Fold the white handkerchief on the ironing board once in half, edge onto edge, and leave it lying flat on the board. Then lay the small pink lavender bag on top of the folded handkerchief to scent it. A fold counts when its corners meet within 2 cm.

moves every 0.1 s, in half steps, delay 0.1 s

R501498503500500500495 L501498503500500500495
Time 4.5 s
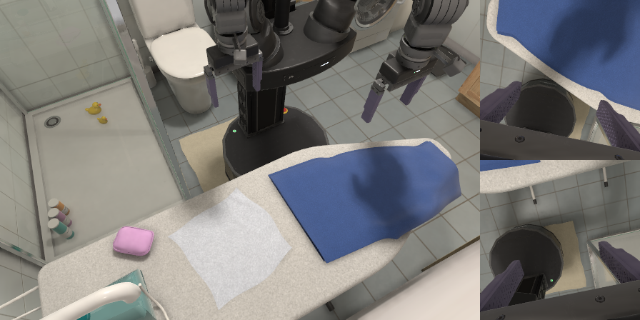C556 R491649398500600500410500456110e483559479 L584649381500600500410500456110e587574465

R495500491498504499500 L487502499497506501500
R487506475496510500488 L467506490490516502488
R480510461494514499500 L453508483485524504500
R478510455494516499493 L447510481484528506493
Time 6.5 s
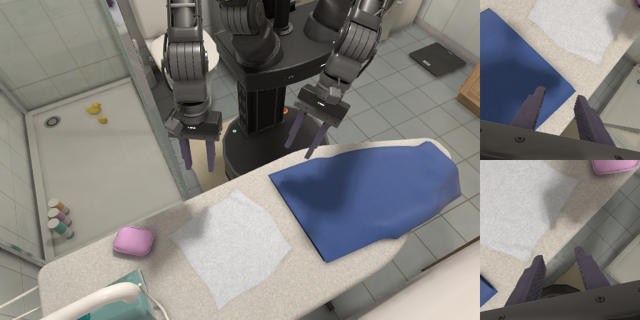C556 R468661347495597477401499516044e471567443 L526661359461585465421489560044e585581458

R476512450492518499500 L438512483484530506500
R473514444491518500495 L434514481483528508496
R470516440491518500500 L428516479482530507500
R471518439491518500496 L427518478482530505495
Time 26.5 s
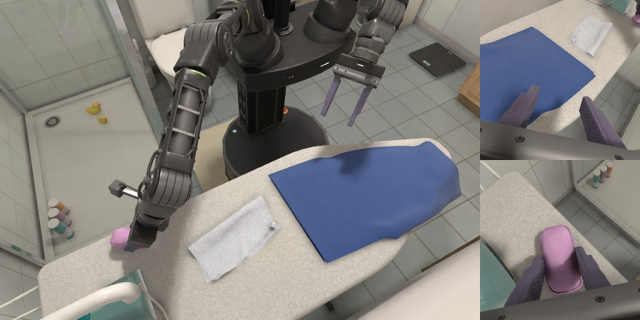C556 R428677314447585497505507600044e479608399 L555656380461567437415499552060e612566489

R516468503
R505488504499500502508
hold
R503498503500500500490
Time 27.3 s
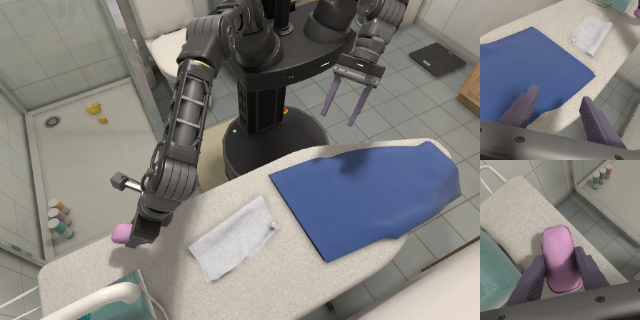C556 R430673314447585497504507600041e480606400 L555656380461567437415499552060e612566489

hold
hold
hold
hold
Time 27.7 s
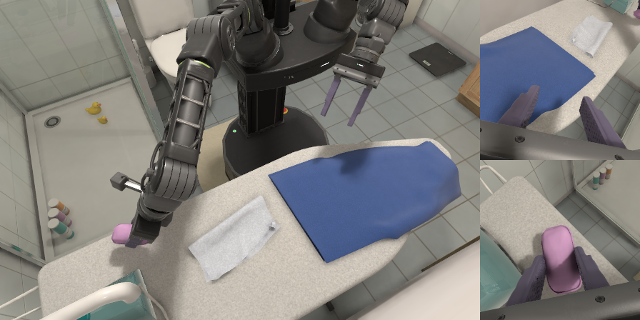C556 R430673314447585497504507600043e480606400 L555656380461567437415499552060e612566489

R523498504500494500500
R548498502500486500500
R572496501500478500500
R589496502500474500500
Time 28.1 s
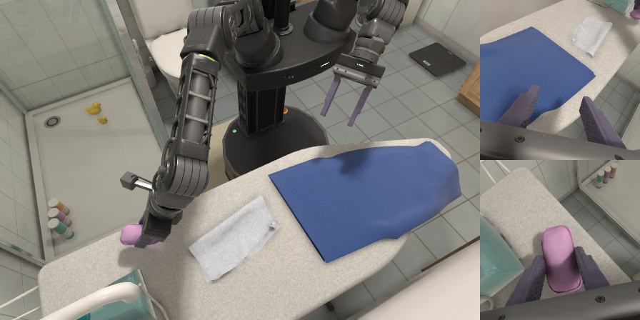C556 R440673314447585491494507600043e482599403 L555656380461567437415499552060e612566489

R599496503500472500500
R600496501498470499500
R600498501498470499500
R601498504500470500500
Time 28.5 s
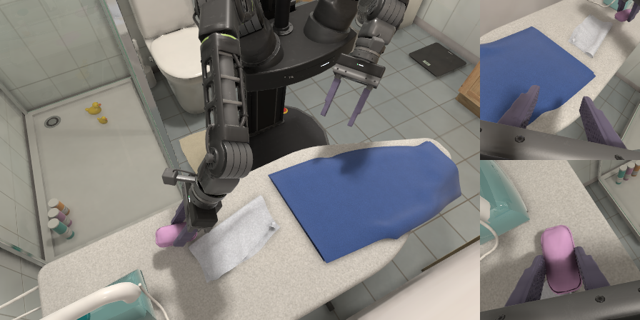C556 R461673314451584479472507596043e488589408 L555656380461567437415499552060e612566489

R599500503500470500500
R596506501501474498500
R580518503501484498500
R562530504e519514487
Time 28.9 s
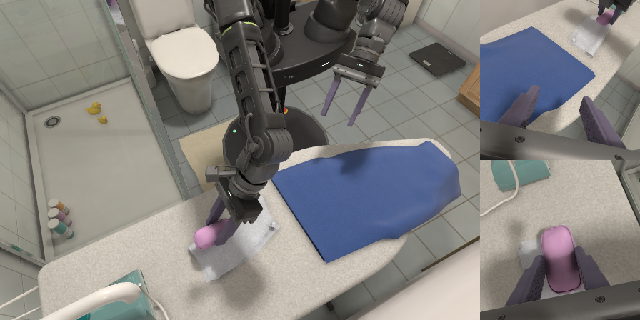C556 R482676314456585471455507589043e493586410 L555656380461567437415499552060e612566489

R538534504e514518484
R521532503e510516487
R507518503
hold
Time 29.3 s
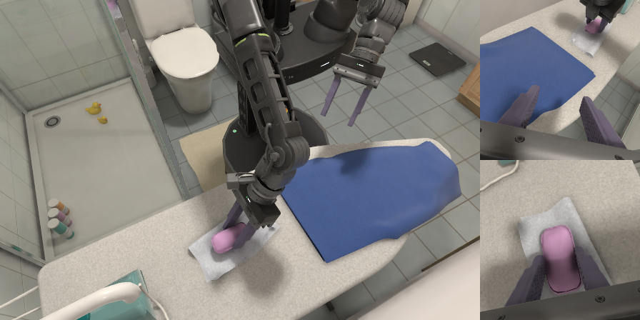C556 R487682314456585471455507589043e495589407 L555656380461567437415499552060e612566489

hold
hold
R501502503500500500533
R501506503
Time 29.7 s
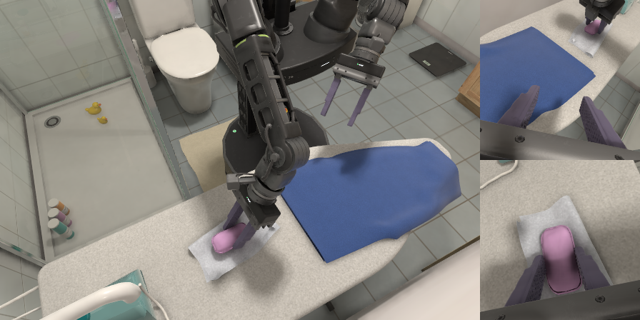C556 R487683314456585471455507589043e495589407 L555656380461567437415499552060e612566489

hold
hold
hold
R503494503
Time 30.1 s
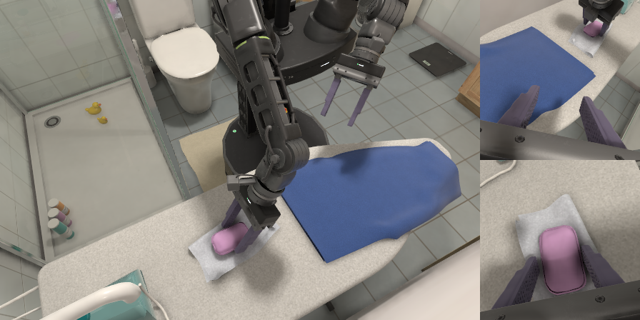C556 R487683314456585471455507589072e495589407 L555656380461567437415499552060e612566489

R511478509
R523458517
R527440532
R527434547
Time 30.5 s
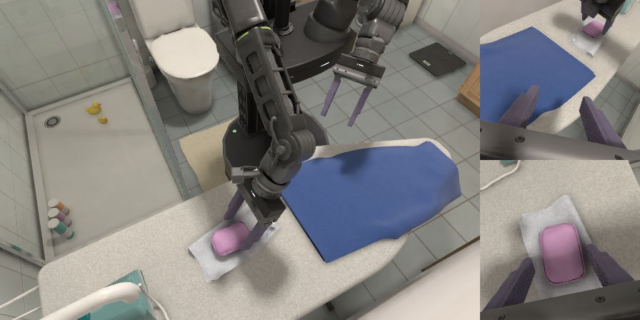C556 R491675317456585470455507589076e495584411 L555656380461567437415499552060e612566489

R519436570
R510442586
R505446592
R505452588
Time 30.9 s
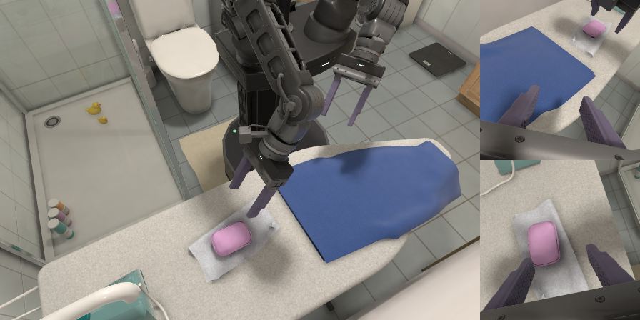C556 R494663334456585470454508589076e491572425 L555656380461567437415499552060e612566489

R501462571
R502474549
R501486527
hold
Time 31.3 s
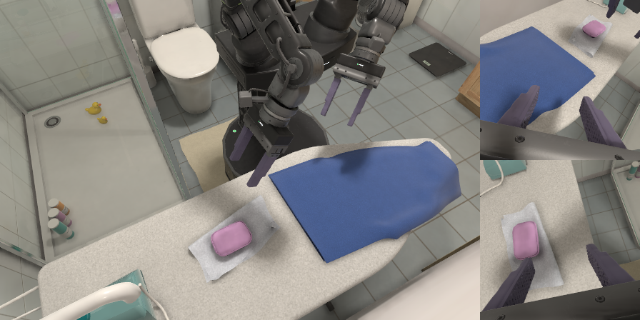C556 R495657345456585470455508589076e486567434 L555656380461567437415499552060e612566489

hold
hold
hold
hold
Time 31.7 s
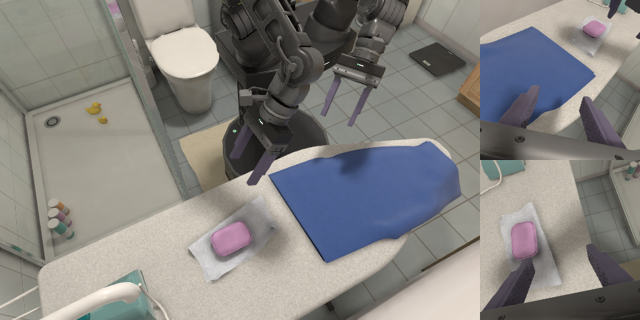C556 R495657345456585471455507589076e487567434 L555656380461567437415499552060e612566489

hold
hold
hold
hold
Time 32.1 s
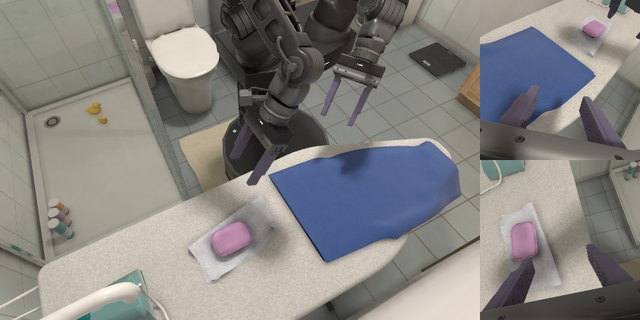C556 R495657345456585471455507589076e487567434 L555656380461567437415499552060e612566489

hold
hold
hold
hold
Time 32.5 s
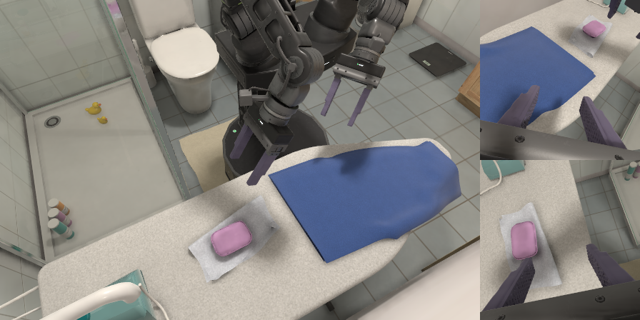C556 R495657345456585471455507589076e487567434 L555656380461567437415499552060e612566489

hold
hold
hold
hold
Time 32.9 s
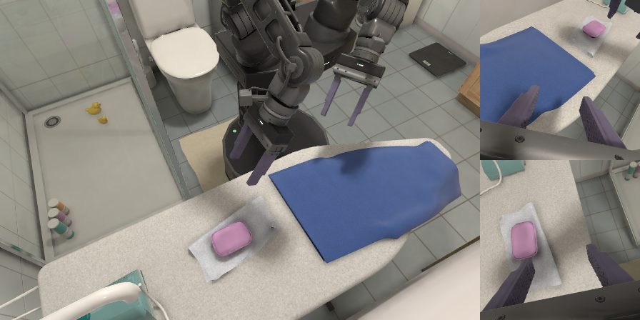C556 R495657345456585471455507589076e487567434 L555656380461567437415499552060e612566489

done
